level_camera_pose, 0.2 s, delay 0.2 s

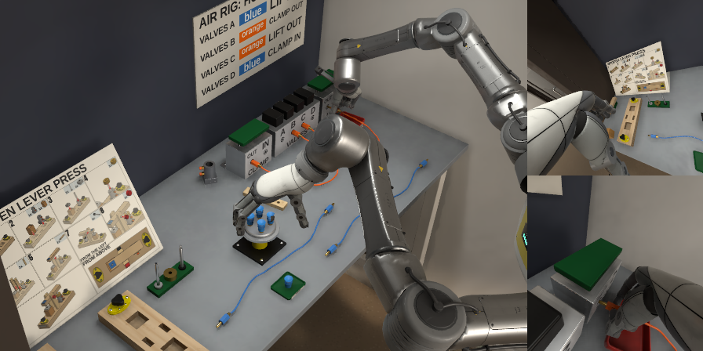R 260 1228 1790, -25 96 7, 56 9 82, 0, tips 18 41 121, 19 64 122, 7 48 68, -11 47 60. L 41 922 966, 0 100 0, 100 0 6, 104, tips 9 10 133, 25 -112 135, 6 -113 135, -11 -113 131. Base. Camera 1276, 2 64 77, 100 -3 0
R565807697475596507556509582000t500500500i500500500m500500500r500500500 L510730491500600500600500506104t500500500i500500500m500500500r500500500 B500500500

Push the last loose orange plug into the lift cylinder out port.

R565807698475596507556509582000t501524489i505477485
